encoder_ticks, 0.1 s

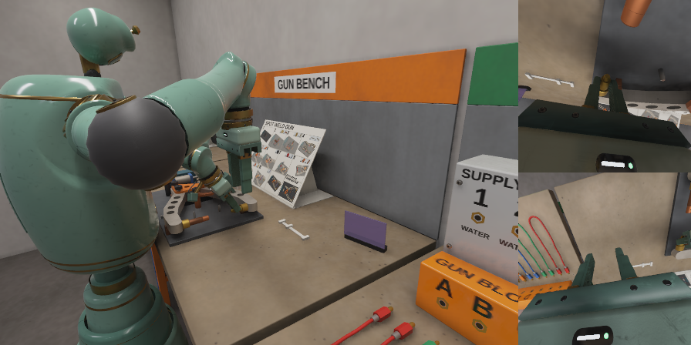R joints 137 89 -113 139 149 -126 95, 291 -350 1088, 0 0 -100, -2 100 0, 39. L joints 93 -7 -112 106 85 -102 153, 382 -77 909, 50 0 -87, -1 100 0, 17. Torso joints 342. Base. Camera 68 -863 1287, 44 85 -30, 88 -48 -6
3608,3058,768,3634,3739,613,3130,39,3110,1971,771,3255,3017,887,3794,17,342,0,0,2048

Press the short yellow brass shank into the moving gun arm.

3606,3055,766,3630,3736,617,3127,39,3106,1977,771,3241,3008,894,3775,0,342,0,0,2048
